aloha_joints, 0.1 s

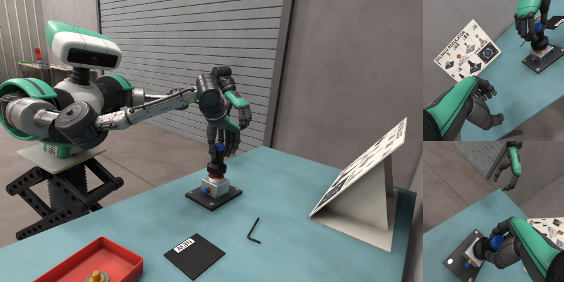R joints 102 16 -51 43 90 -91 -52, 673 -97 140, 0 0 -100, 21 98 0, 29, tips 15 25 124, 21 69 126, 4 69 125, -13 63 121, -28 65 109. L joints 98 39 -55 79 73 -82 7, 660 175 163, 0 0 -100, -88 47 0, 45, tips 15 -17 125, 21 -76 126, 4 -76 125, -12 -76 122, -28 -79 109. Torso joints 156. Camera 849 -761 399, -27 91 -31, 95 31 7
[1.710, 0.672, -0.968, 1.379, 1.280, -1.436, 0.124, 0.46, 0.015, -0.017, 0.125, 0.021, -0.076, 0.126, 0.004, -0.076, 0.125, -0.012, -0.076, 0.122, -0.028, -0.079, 0.109, 1.778, 0.283, -0.898, 0.749, 1.565, -1.593, -0.901, 0.30, 0.015, 0.025, 0.124, 0.021, 0.069, 0.126, 0.004, 0.069, 0.125, -0.013, 0.063, 0.121, -0.028, 0.065, 0.109, 0.156]

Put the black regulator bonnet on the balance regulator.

[1.710, 0.673, -0.968, 1.379, 1.280, -1.436, 0.125, 0.47, 0.015, -0.017, 0.125, 0.021, -0.076, 0.126, 0.004, -0.076, 0.125, -0.012, -0.077, 0.122, -0.028, -0.079, 0.109, 1.765, 0.289, -0.897, 0.765, 1.563, -1.587, -0.898, 0.14, 0.017, 0.048, 0.117, 0.020, 0.053, 0.122, 0.005, 0.060, 0.122, -0.013, 0.063, 0.121, -0.028, 0.065, 0.109, 0.156]
